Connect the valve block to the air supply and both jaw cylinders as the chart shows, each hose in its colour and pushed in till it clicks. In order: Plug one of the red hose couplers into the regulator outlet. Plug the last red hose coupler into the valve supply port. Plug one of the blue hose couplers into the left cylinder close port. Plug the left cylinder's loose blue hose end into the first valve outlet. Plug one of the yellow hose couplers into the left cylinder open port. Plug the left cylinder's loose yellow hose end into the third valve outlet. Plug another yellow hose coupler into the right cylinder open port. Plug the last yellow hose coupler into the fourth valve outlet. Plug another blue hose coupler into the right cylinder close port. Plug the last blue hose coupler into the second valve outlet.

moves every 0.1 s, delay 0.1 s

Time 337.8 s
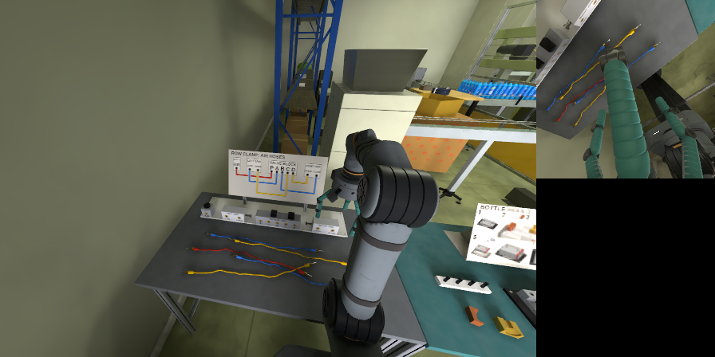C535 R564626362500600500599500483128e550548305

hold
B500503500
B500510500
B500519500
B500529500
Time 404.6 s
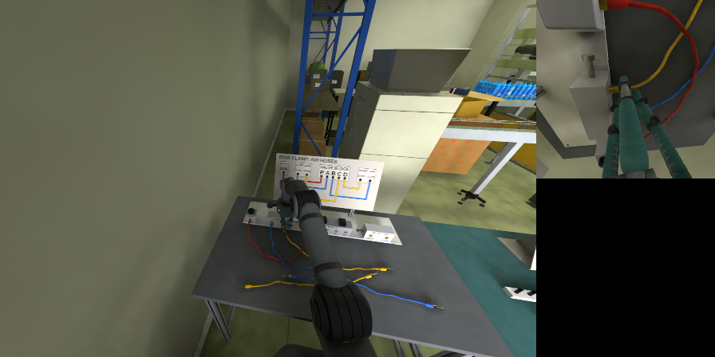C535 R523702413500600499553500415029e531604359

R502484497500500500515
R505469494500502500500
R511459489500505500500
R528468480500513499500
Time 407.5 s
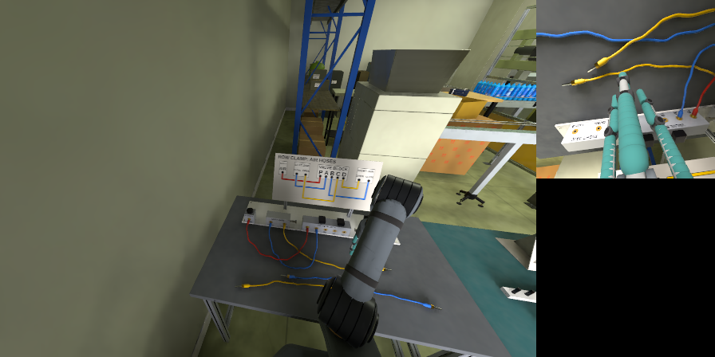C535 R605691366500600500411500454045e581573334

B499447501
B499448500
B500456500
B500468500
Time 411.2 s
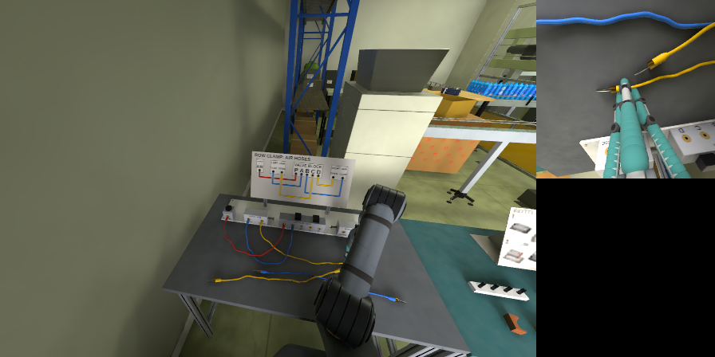C535 R599710369499600500409499458018e581587342

hold
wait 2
R500496500
R499491500
R497484501500499500500
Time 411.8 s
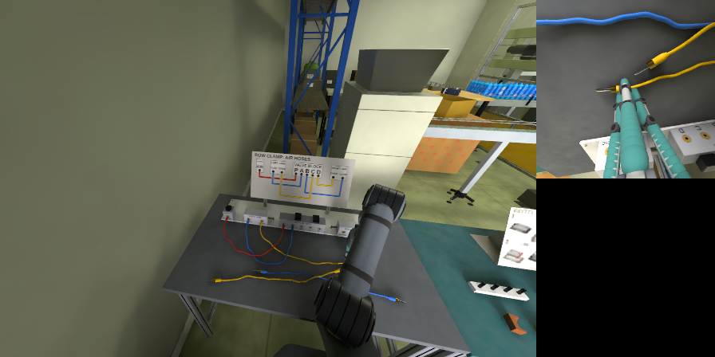C535 R600710369499600500409499458018e580587342

R495478502500496500500
R490476504500488500500
R485478506500480500500
R480483509500474500500
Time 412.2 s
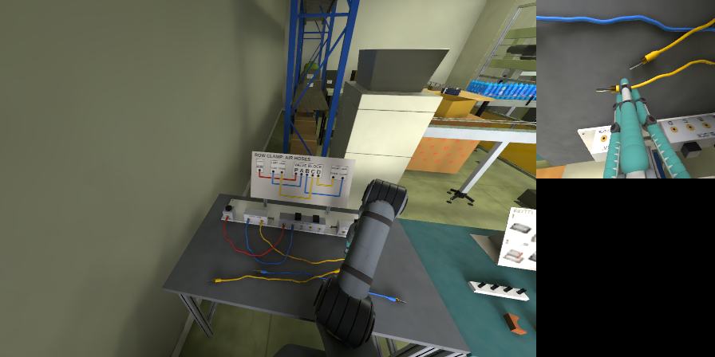C535 R597701370499600500413500450018e577580340

R476489510499471500500
R474495511500470500500
R473499512500470501500
R472500512500469501500
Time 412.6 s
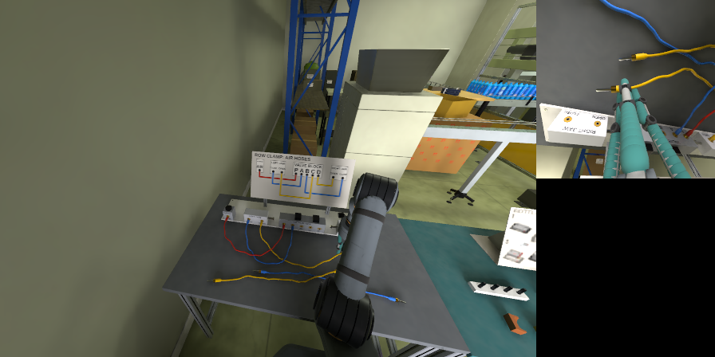C535 R587695374500600500442500419018e569576341

R472500511500470500500
R473500511500470500500
R474500511500470501500
R474501511500470501500
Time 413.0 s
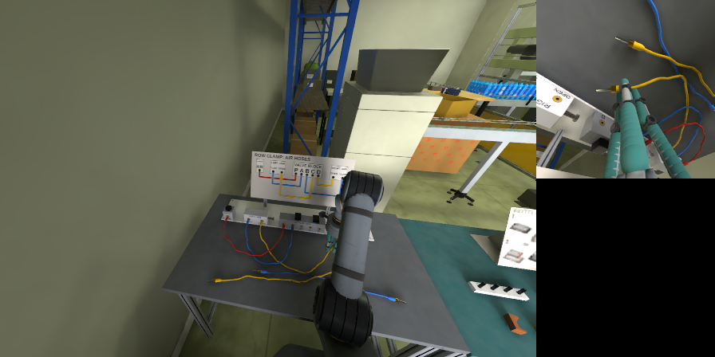C535 R575695379500600499485500401018e561576344

R474501512501470501500
R473502512501470500500
R474503513500472500500
R476506515500478500500
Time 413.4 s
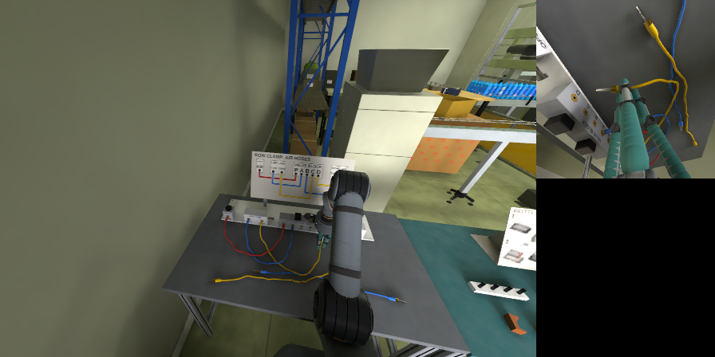C535 R563696384500600500531500405018e554577347

R481508517500485501500
R490510518500492501500
R498510519
R502508517
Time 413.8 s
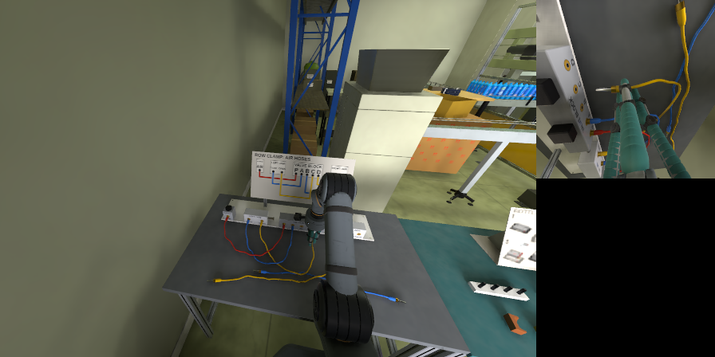C535 R555699391500600499554499416018e550582352

R503504513
R502501509
R500500505
hold
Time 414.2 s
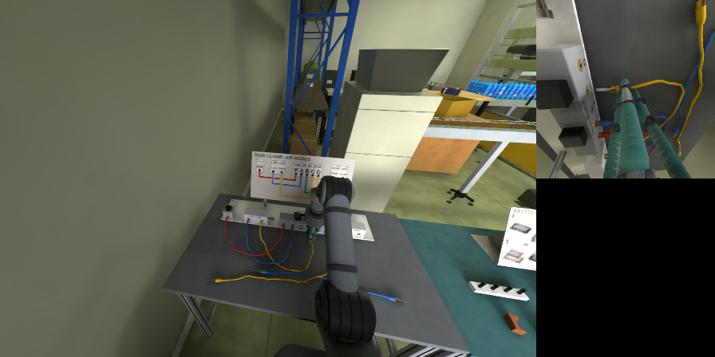C535 R556702397499600499554500416018e551588354

hold
R500500500
hold
R500500501
R501500503
R502500506500499499500
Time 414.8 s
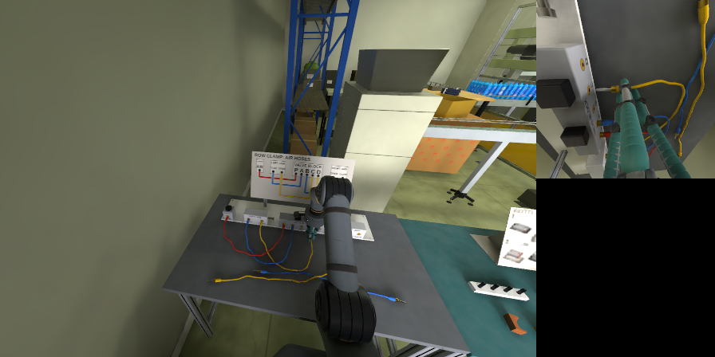C535 R555702398499600499554500416018e551588355

R502499508
R501499510
R502500511
R502500511
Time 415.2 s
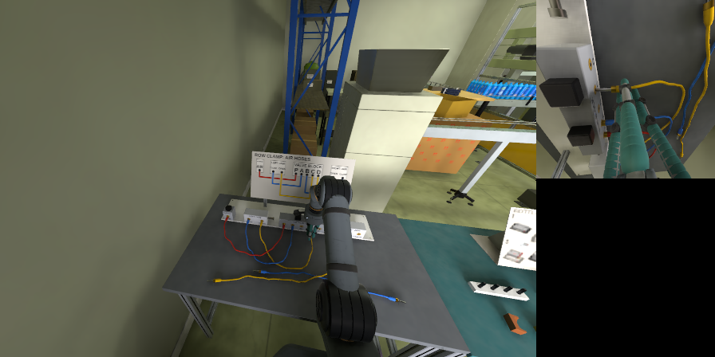C535 R556701401500600499554499416018e551590356

R502500512
R502500514501500500500
R503500516
R503500516
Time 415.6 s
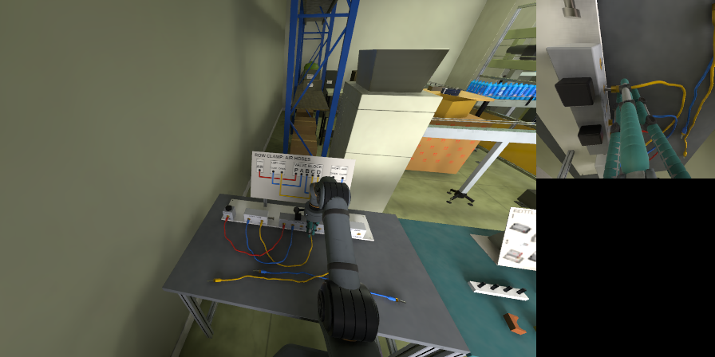C535 R557701406500600498554499416018e552595358

R503500518
R503500516
R502500512
R502500511
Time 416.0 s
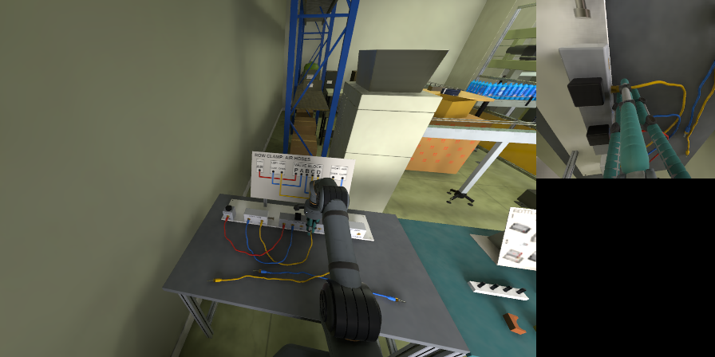C535 R557701409500600497554498416018e552600360

R502500507
R501499503
R500499500
R500499499
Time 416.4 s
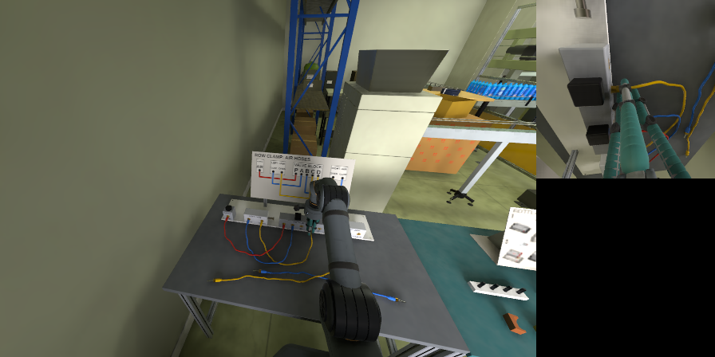C535 R557702409500600499554499416018e552598359

R500499498
hold
hold
R500499498499500500514
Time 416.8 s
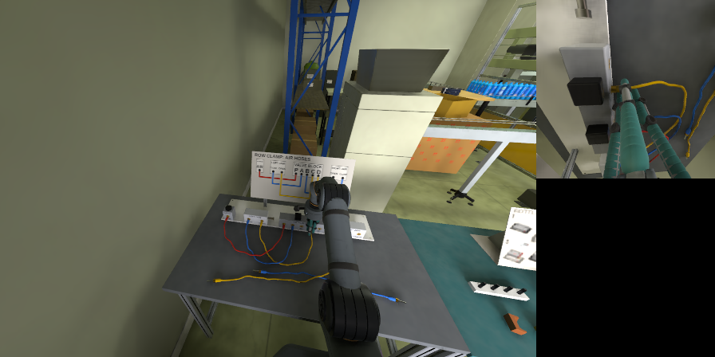C535 R557701408500600500555500416018e552596358

R500499498500500500512
R500500498500500500500
hold
R502499499
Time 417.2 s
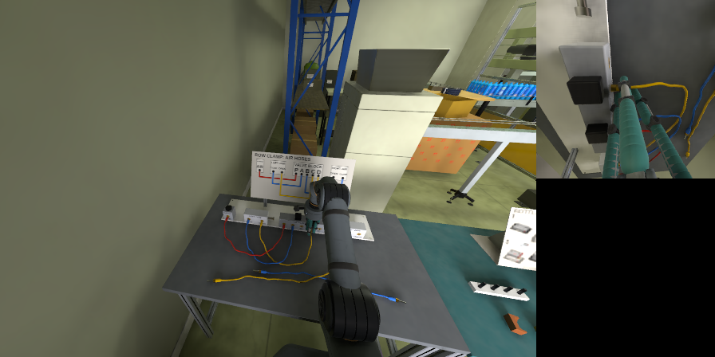C535 R557701408500600500555500416029e552596358

R502493499
R502486497499500500515
R502474493500501500500
R504465487500504500500
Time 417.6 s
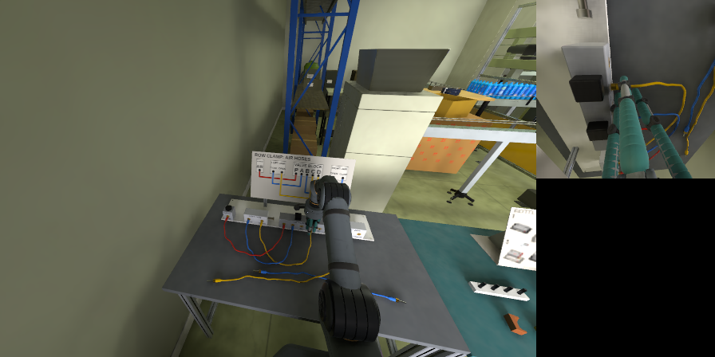C535 R558699408500600500554500416031e552594357

R510471475499512500500
R518482463499521500500
R522493457499527500500
R521500454499530500500
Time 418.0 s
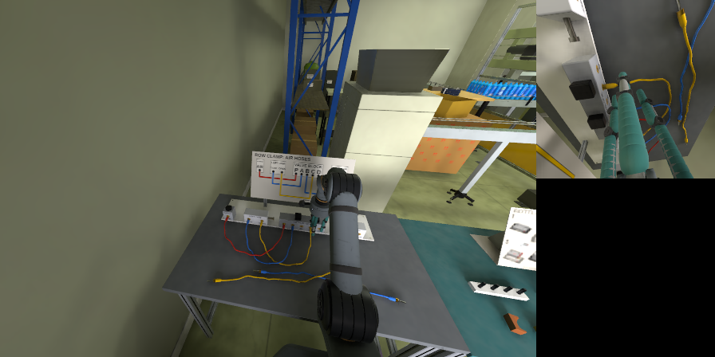C535 R562687398500600500539500408045e554579349

R522503454499531500500
R521503454499531500500
R521505454499531500500
R520507456499531500500
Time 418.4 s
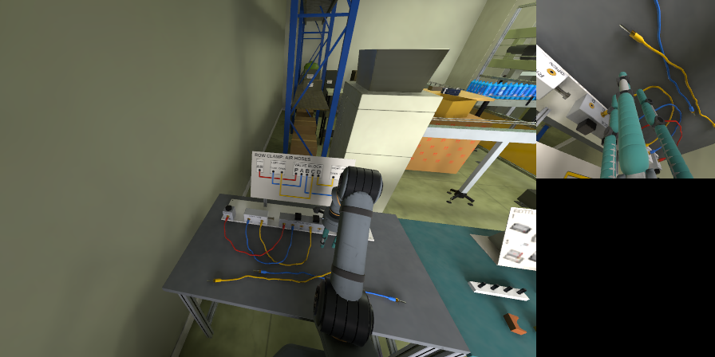C535 R572687378500600501493501400045e559570340

R518510461499530500500
R515512467499528500500
R510510477499522500500
R506507487499515500500
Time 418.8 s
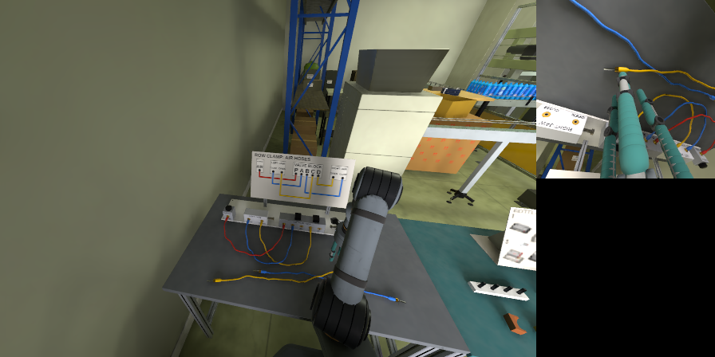C535 R580691361499600501449501414045e565567333

R503503495499507499500
R501501499499502499500
hold
hold
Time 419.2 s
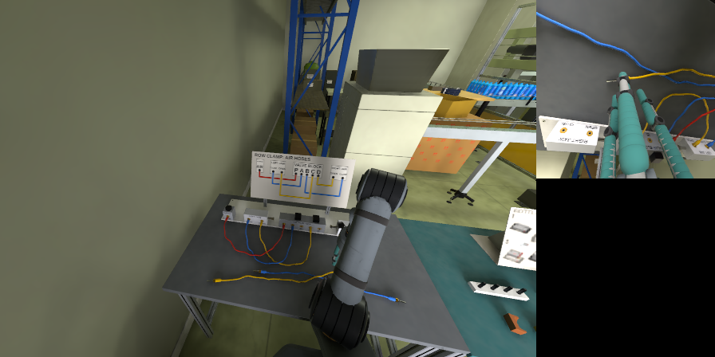C535 R582693357500600500437500422045e567568333

R498505502500501500500
R496512503500503500500
R494521505500504500500
R494528505500505500500
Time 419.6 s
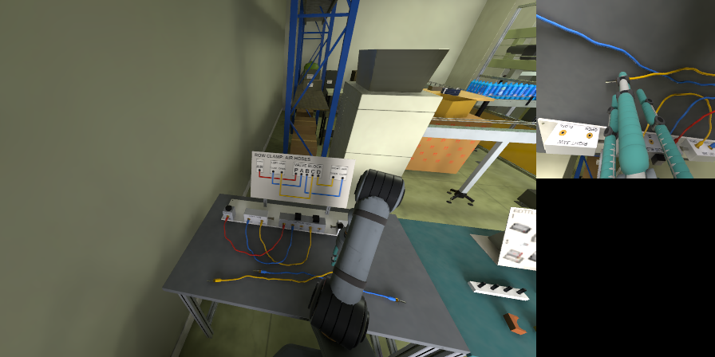C535 R581696358500600500436500423045e567570334

R496529504
R497525502500502500500
R499517501
R500509500
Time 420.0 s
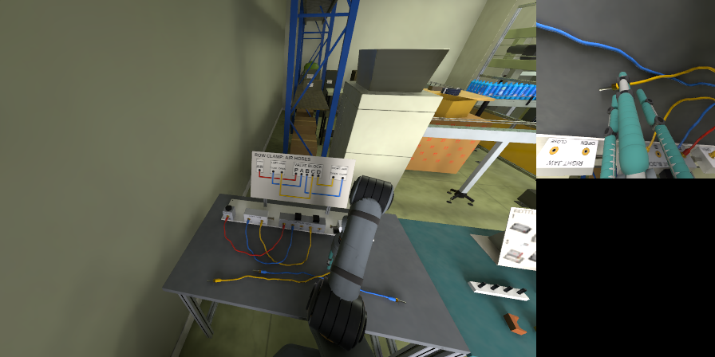C535 R579708359499600499432499427045e568579341

R500504500
hold
hold
R500499500500500500468
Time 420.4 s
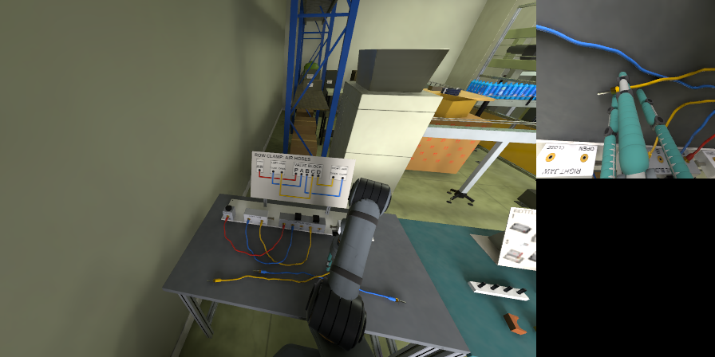C535 R579710359500600500432499427045e569581342

hold
hold
hold
hold
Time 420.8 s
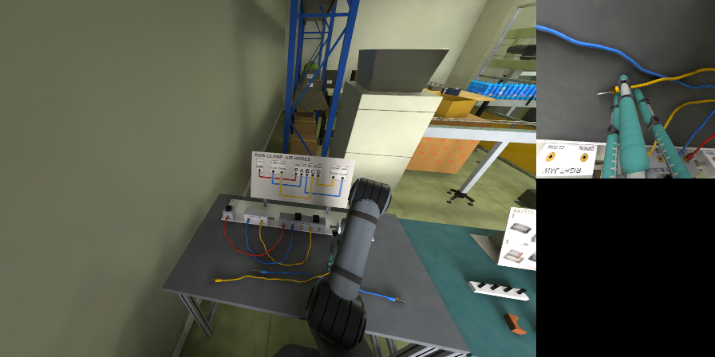C535 R579710359500600500432499427029e568581342

hold
hold
hold
hold
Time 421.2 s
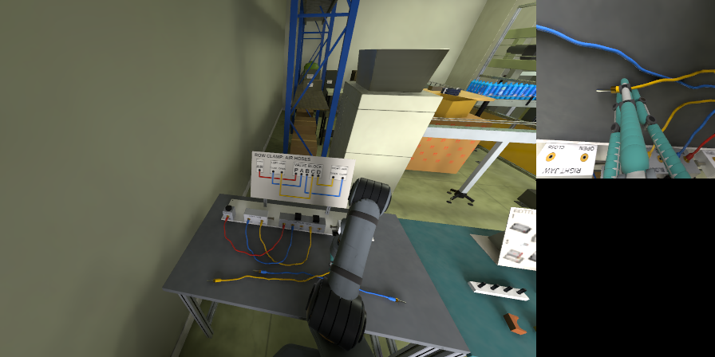C535 R579710359500600500432499427018e568581342

R500500500500500500492
hold
hold
hold
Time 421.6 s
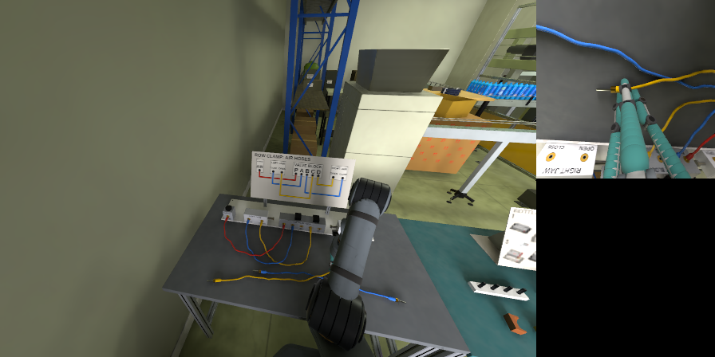C535 R579710359500600500432499427018e568581342

hold
R501493500
R503484499500499500500
R513472497500497500500
R525465495500493500500
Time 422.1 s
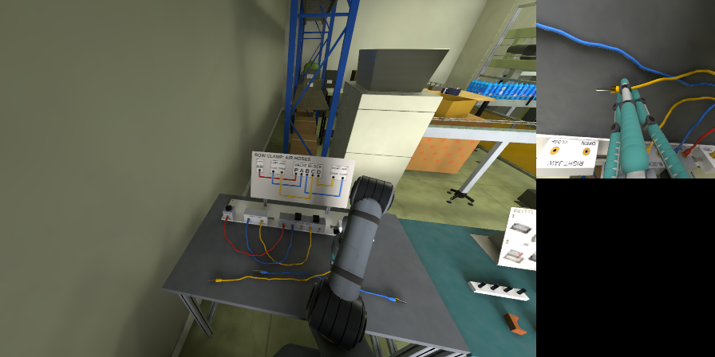C535 R580705359500600500432500426018e568578340

R541473493500488501500
R552487492499483501500
R558497491499481500500
R558501490500480500500
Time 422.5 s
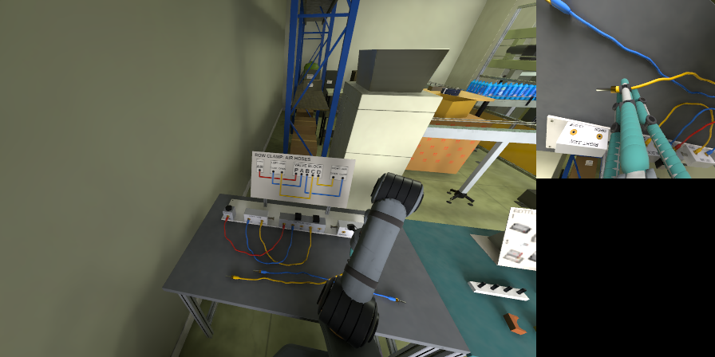C535 R599696356499600499449499414018e577571333

R556501490501480500500
R556501490501480500500
R556501490500480499500
R553502492500479499500
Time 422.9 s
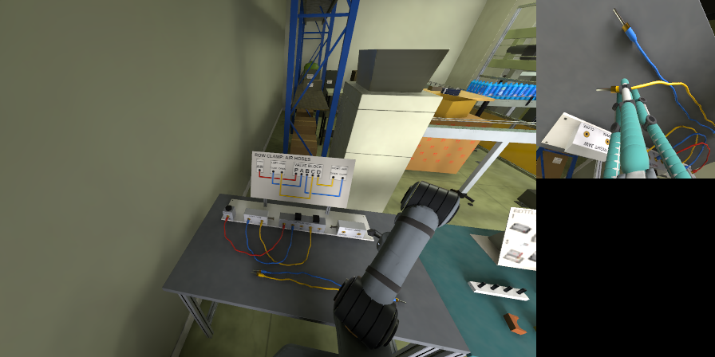C535 R624696352499600499477499403018e596575329

R534502505501479499500
R511501518501480499500
R482500528500480499500
R460500533500480499500
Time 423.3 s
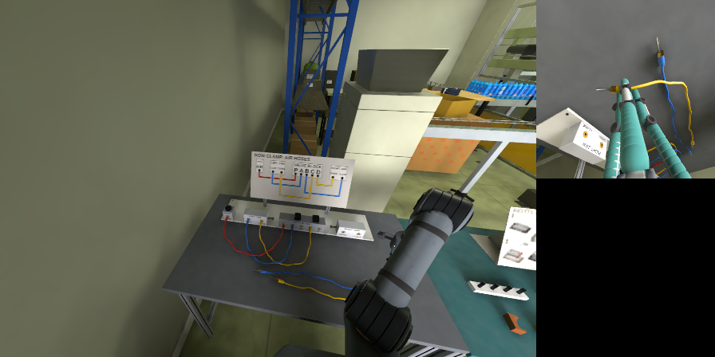C535 R634697356500600500508500400018e605579328

R450500534500480499500
R450499532500480500500
R453499532500480501500
R456501533500481501500
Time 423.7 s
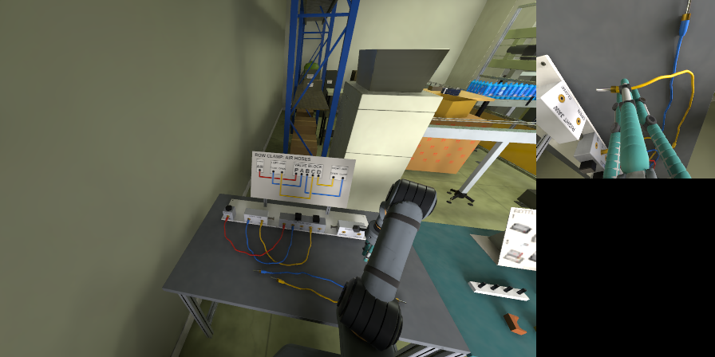C535 R614697370501600499538499408018e592579337

R464506533500487501500
R474510531501492501500
R488511528
R499510524501499500500
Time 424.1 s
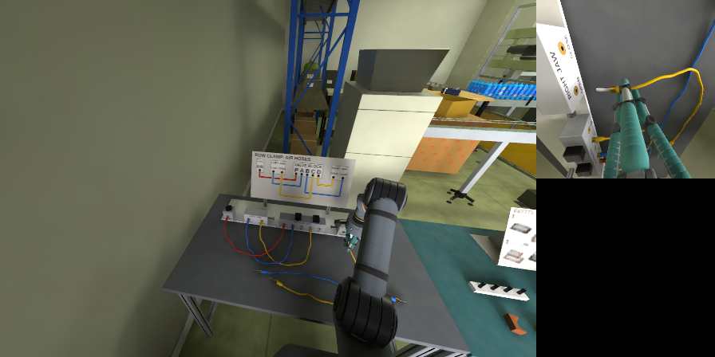C535 R599700384500600499555499416018e582583345

R503506517
R503502510
hold
hold
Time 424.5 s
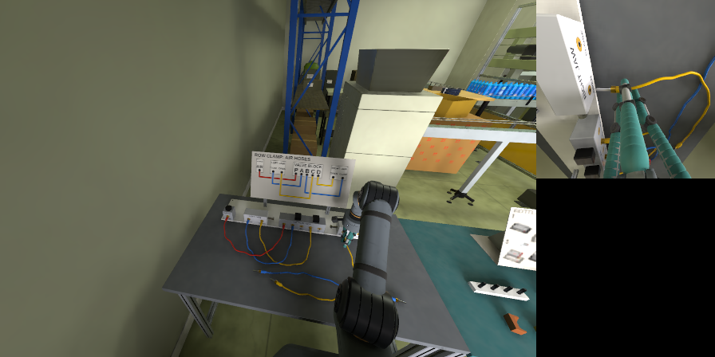C535 R600702390500600499555500416018e581590349

R500500500
hold
hold
R501500503
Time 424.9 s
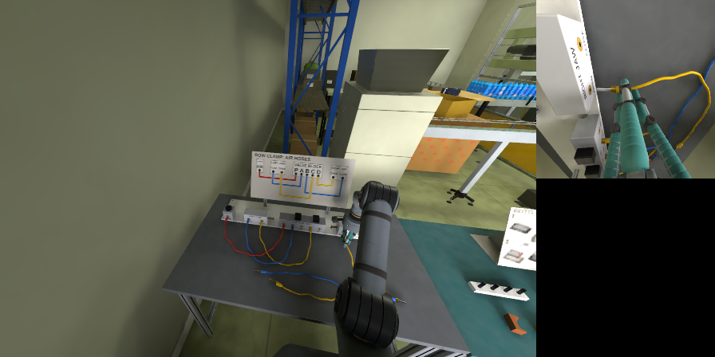C535 R600702390500600500555500416018e581590349

R502499506500501500500
R502499508
R502500509
R502500510
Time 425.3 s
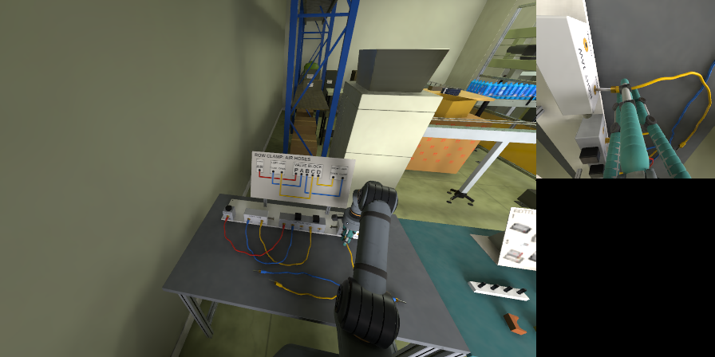C535 R600702393500600499554500416018e582591350

R502500511
R502500512
R503500514
R504500517501500499504
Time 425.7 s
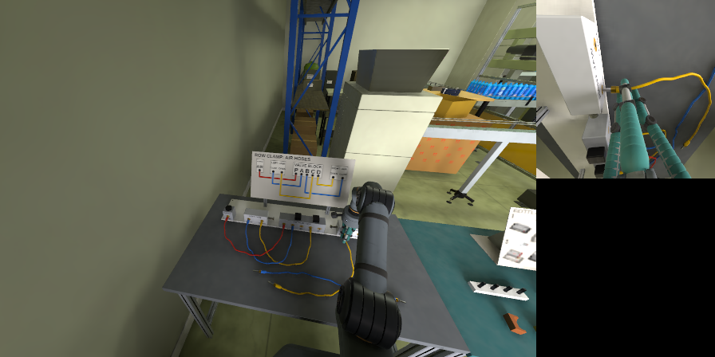C535 R601702397499600498554499416018e582596352

R504499518
R505498519
R504498517
R503498513
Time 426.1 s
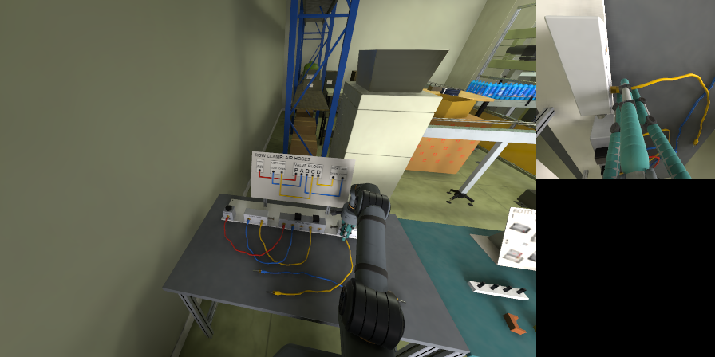C535 R602702401499600497553497415018e583602354

R503498511
R503498508
R502498504503499499500
R501498502
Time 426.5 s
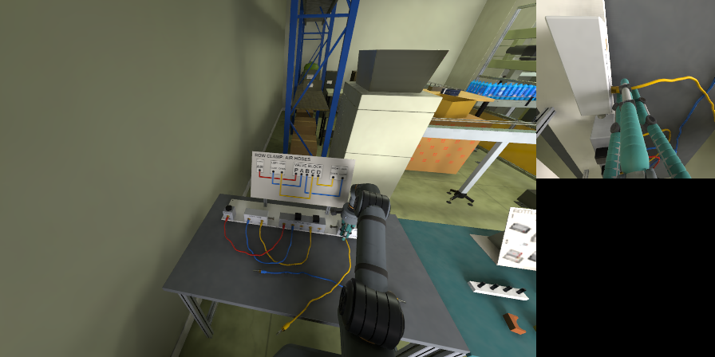C535 R602702401500600498553498415018e583602354

R500498500
R500498499
hold
hold
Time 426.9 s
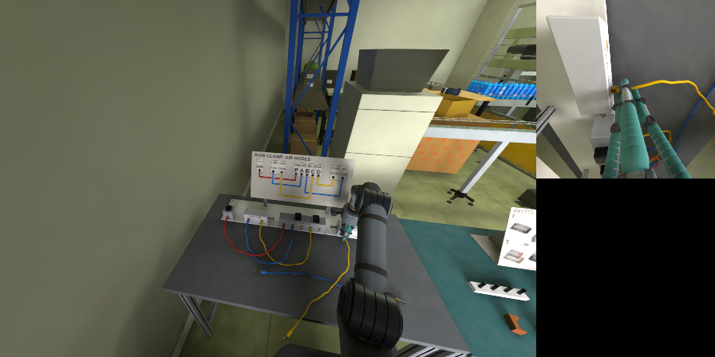C535 R602702400500600499554499416018e582599353

hold
hold
hold
hold
